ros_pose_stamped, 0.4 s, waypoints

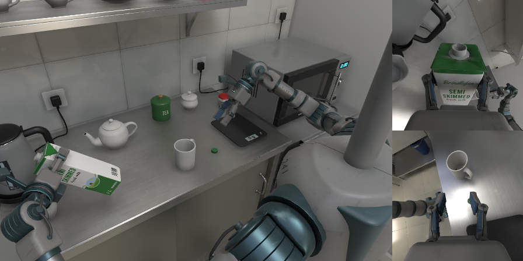R 477 -177 171, 12 67 -74, 89 -39 -22, 53. L 604 367 204, 79 -59 -12, -28 -54 79, 66. Camera -64 497 730, 57 -58 -58, -69 -72 3
right_pose: {position: {x: 0.4770, y: -0.1768, z: 0.1708}, orientation: {x: -0.800, y: -0.477, z: -0.236, w: 0.276}}
right_gripper: {position: 0.0526}
left_pose: {position: {x: 0.6041, y: 0.3667, z: 0.2037}, orientation: {x: 0.742, y: 0.105, z: 0.470, w: 0.467}}
left_gripper: {position: 0.0656}

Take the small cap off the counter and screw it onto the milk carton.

right_pose: {position: {x: 0.4974, y: -0.1708, z: 0.1111}, orientation: {x: -0.821, y: -0.553, z: -0.097, w: 0.106}}
left_pose: {position: {x: 0.5716, y: 0.3036, z: 0.2571}, orientation: {x: 0.753, y: -0.096, z: 0.547, w: 0.354}}
left_gripper: {position: 0.0562}
